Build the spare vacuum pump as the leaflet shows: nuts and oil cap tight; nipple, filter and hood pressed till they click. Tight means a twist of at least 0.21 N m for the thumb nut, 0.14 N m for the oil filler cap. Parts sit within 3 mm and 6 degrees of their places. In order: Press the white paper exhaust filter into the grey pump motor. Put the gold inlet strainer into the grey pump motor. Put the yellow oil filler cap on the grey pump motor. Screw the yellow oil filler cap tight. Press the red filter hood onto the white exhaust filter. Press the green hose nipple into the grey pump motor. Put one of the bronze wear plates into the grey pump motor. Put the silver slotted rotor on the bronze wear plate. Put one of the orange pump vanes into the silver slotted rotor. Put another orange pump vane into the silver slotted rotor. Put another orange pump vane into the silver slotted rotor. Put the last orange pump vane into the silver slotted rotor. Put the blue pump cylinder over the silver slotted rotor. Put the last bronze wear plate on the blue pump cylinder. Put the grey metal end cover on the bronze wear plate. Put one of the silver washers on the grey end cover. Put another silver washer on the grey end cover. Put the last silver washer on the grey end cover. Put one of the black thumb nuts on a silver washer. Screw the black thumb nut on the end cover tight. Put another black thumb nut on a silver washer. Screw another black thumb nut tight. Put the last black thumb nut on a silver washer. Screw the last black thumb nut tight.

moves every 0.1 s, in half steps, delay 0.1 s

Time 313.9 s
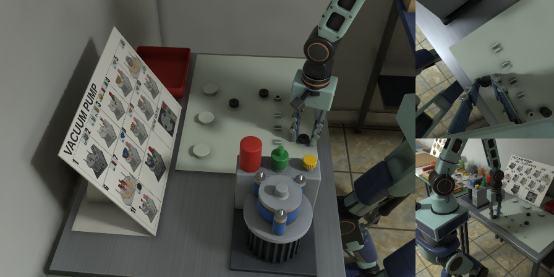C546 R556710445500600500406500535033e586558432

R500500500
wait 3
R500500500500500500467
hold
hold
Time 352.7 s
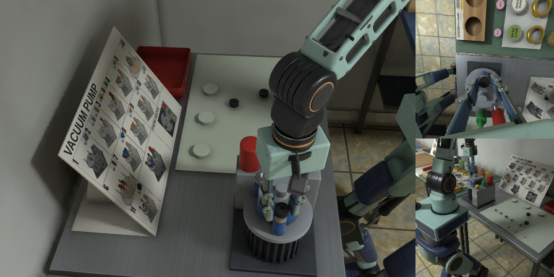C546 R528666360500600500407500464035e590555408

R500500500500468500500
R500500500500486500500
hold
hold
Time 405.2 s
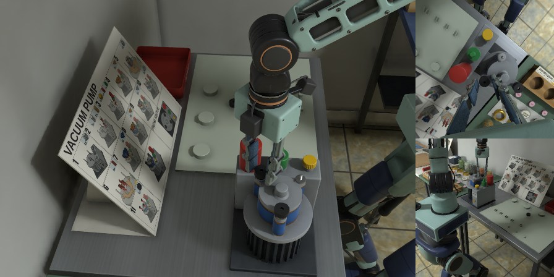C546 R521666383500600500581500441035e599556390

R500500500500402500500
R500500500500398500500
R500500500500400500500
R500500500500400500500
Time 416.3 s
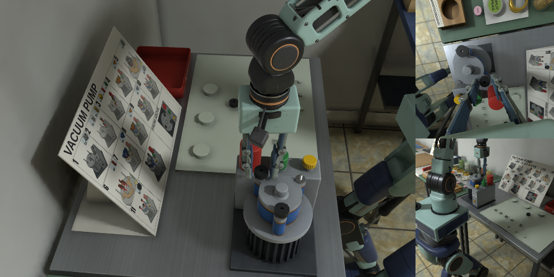C546 R521666382500600501402500482035e593554409

R498500499500398500500
R500500497500400500500
R500500500500400500500
R502500501500408500500
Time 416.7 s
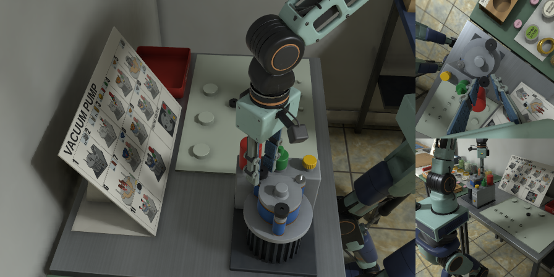C546 R521666382500600500442500419035e593554411

R502500501500418500500
R501500498500432500500
R500500500500450500500
R500500500500470500500
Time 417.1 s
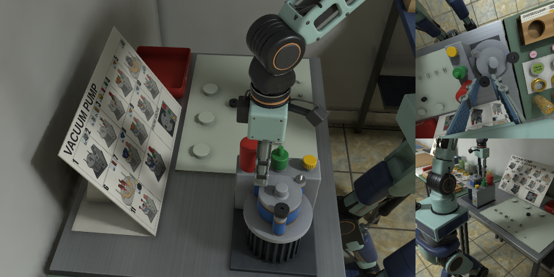C546 R521666382499600500491500400035e592554412

R500500500500486500500
hold
hold
R500500500500502500465
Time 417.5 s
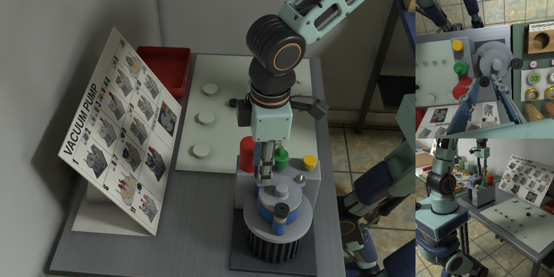C546 R521666382499600500506500400035e592554413

hold
hold
hold
hold
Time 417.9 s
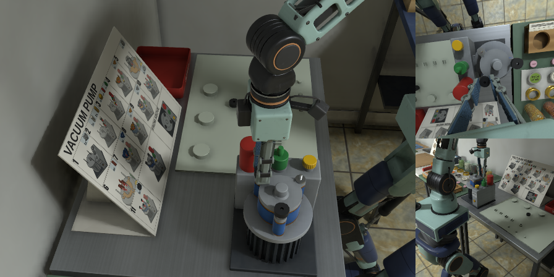C546 R521666383499600500505501400027e592554413

hold
R500500497500508500500
R500502497500524500500
R500502497500544500500
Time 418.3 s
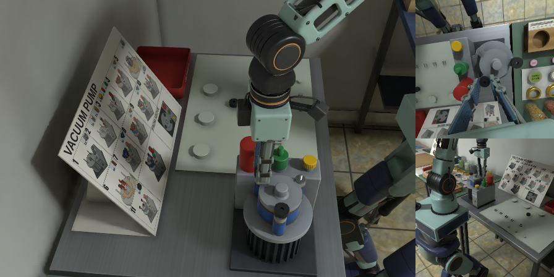C546 R521666383499600501497500400027e592554413

R500502497500566500500
R500502497500580500500
R500502497500588500500
R500502497500592500500
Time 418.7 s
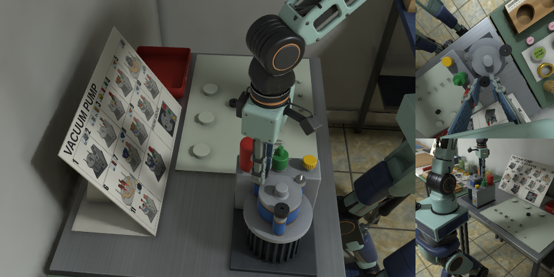C546 R521666382500600501444500417027e593554411

R501502498500592500500
R501502498500594500500
R501502498500592500500
R501502498499592502500
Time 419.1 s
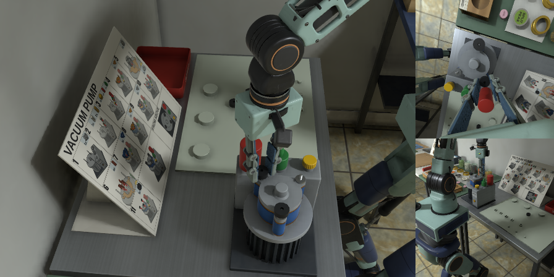C546 R521666382500600501404500473027e593554409

R501502498499592502500
R501502498500592500500
R500500497500592500500
R501502498500592500500
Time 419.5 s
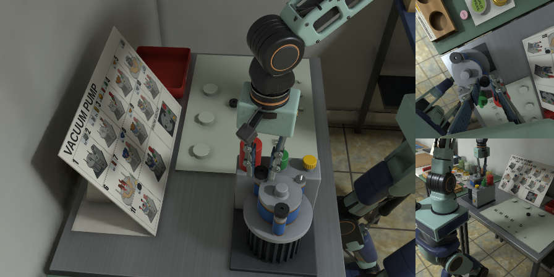C546 R521666382500600501409500541027e594554406

R501502498500592500500
R501502498500590500500
R501502498500592500500
R501502498499592502500
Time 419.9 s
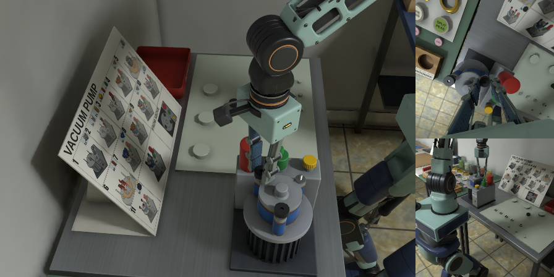C546 R521666382500600501456500590027e595554404

R501502498499592502500
R501500498500592500500
R501502498498592499500
R501502498498592499500
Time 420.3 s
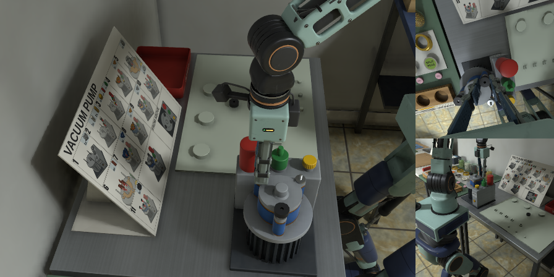C546 R520666382500600500525500597027e596554402

R501502498500592500500
R501502498500592500500
R501500498500592500500
R501502498500590500500
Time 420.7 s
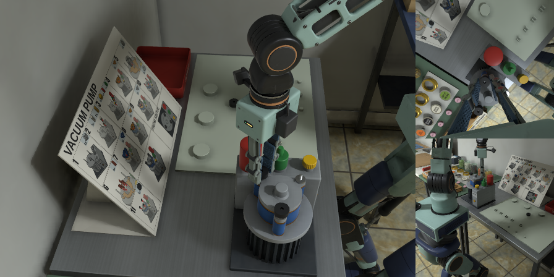C546 R521666383500600500581500559027e596554400

R501502498500592500500
R500502497500590500500
R500502497500592500500
R500502497499592502500
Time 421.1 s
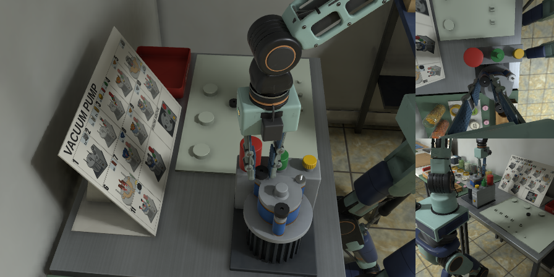C546 R521666383500600500600500502027e597555398

R501502498499592502500
R500502497500590500500
R500502497500586500500
R500500497500570500500
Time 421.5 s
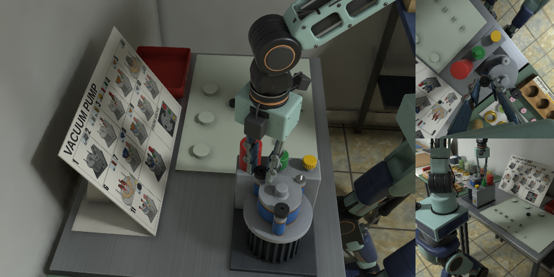C546 R521666383500600500573500432027e598555394

R500502497500550500500
R500502497500528500500
R500502497500510500500
hold
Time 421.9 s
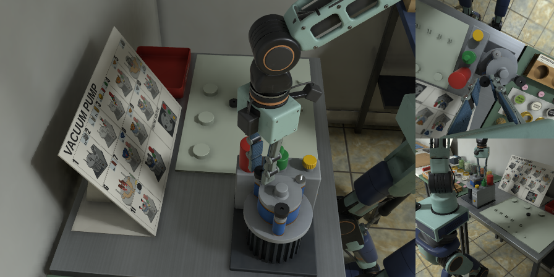C546 R521666383500600500554500416027e598555393

hold
R500500500500500500500
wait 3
R500500500500498500515
R500500500500500500508
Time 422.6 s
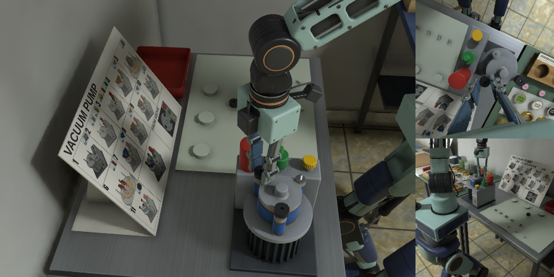C546 R521666383500600500554500416028e598555393

R500500500500500500500
hold
R500500500500496500500
R500500500500482500500
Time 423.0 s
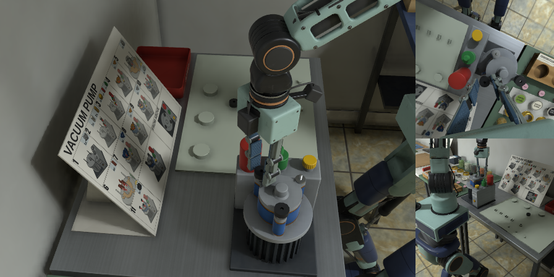C546 R521666383500600500555500417035e598555393

R500498500500466500500
R500498500500448500500
R500500500500432500500
R500500500500416500500
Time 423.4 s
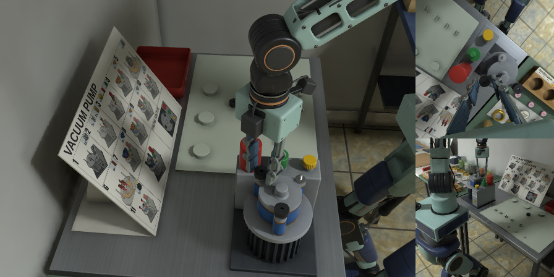C546 R521666383500600500582500443035e597555395

R500500500500404500500
R500500500500396500500
R500500500500398500500
R500500500500398500500
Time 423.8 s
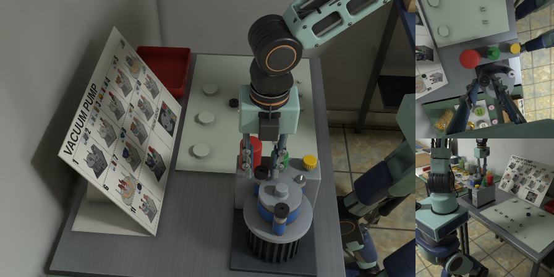C546 R521666383500600500599500515035e597554398

R500502500500398500500
R500500500500400500500
R500498500500400500500
R500500500498398499500
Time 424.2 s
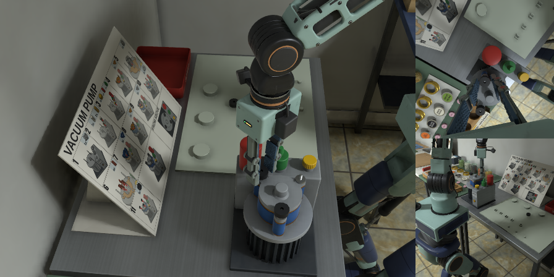C546 R521666382500600500560500580035e596554402

R500500500498398499500
R500500500500400500500
R500500500500396500500
R500500500500396500500
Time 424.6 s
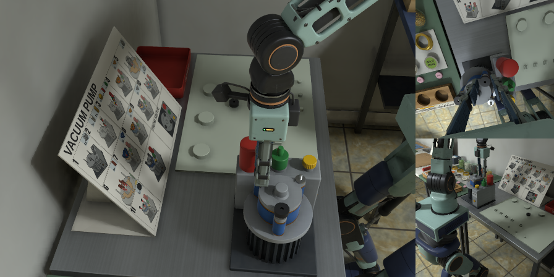C546 R521666382500600500487500599035e595554404

R500500500500396500500
R500500500500396500500
R500500500500398500500
R500500500500400500500
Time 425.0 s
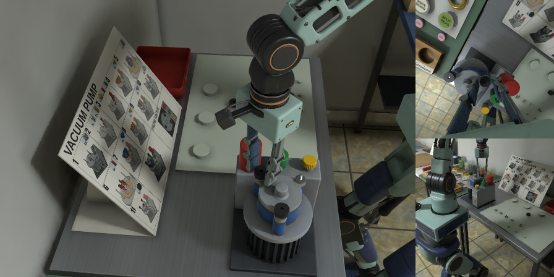C546 R521666382500600500427500569035e594554406

R500500500500396500500
R500500500500396500500
R500500500500400500500
R500500500500412500500
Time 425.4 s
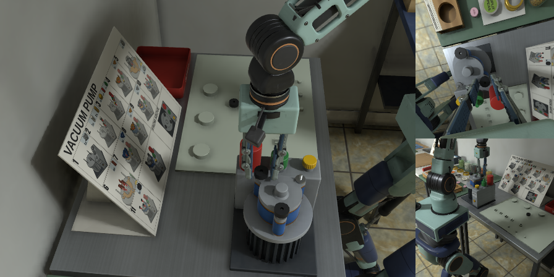C546 R521666382500600500401500489035e593554410

R500500500500426500500
R500500500500446500500
R500500500500462500500
R500500500500480500500
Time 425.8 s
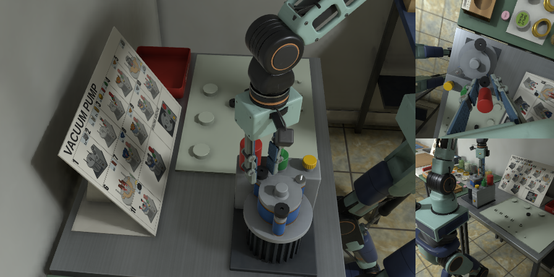C546 R521666382500600500415500448035e592554411

hold
hold
R500500500500500500465
hold
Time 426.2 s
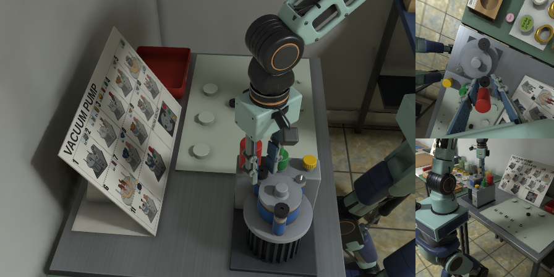C546 R521666382500600500416500445032e592554411

hold
hold
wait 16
R500500500500504500500
R500500500500514500500
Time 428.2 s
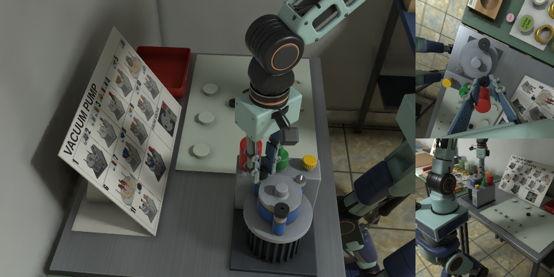C546 R521666382500600500416500445027e592554411

R500500500500526500500
R500500500500530500500
R500500500500530500500
R500500500500530500500
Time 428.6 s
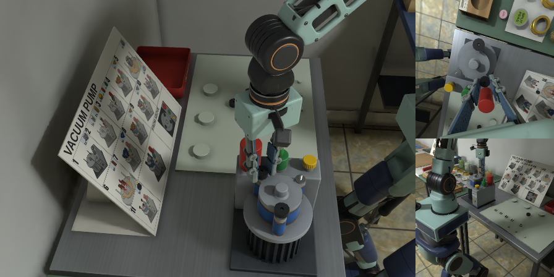C546 R521666382500600500407500462027e593554411

R500500500500530500500
R500500500500530500500
R500500500500530500500
R500500500500530500500
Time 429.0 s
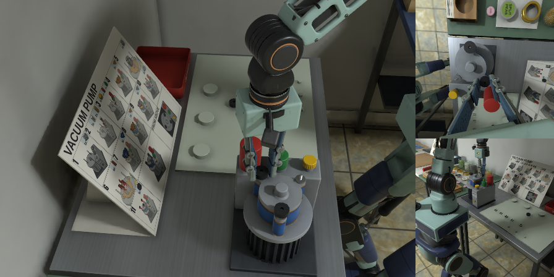C546 R521666382500600500402500481027e593554410

R500500500502530501500
R500500500502530501500
R500500500500532500500
R500500500499530502500
